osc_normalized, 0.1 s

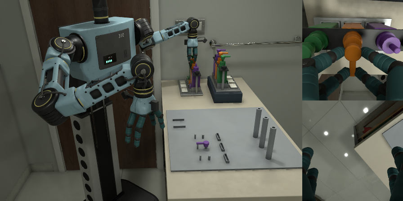R 471 -230 247, 0 0 -100, 0 100 0, 112, tips 19 -66 131, 19 66 131, -19 66 131, -19 -66 131. L 100 672 204, 0 0 -100, 62 -78 0, 20, tips 18 18 131, 19 -18 130, -19 -10 130, -19 10 130. Base. Camera 980 -804 720, -58 69 -43, 78 63 -4

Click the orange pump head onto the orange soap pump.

[0.000, 0.000, 0.000, 0.000, 0.000, 0.000, -1.00, 0.000, 0.000, 0.000, 0.000, 0.000, 0.000, 0.000, 0.000, 0.000, 0.000, 0.000, 0.000, 0.000, 0.000, 0.000, 0.000, 0.000, 0.000, 0.92, 0.000, 0.048, 0.024, 0.000, -0.080, 0.050, 0.000, -0.074, 0.056, 0.000, 0.074, 0.062, 0.000, 0.000, 0.000]
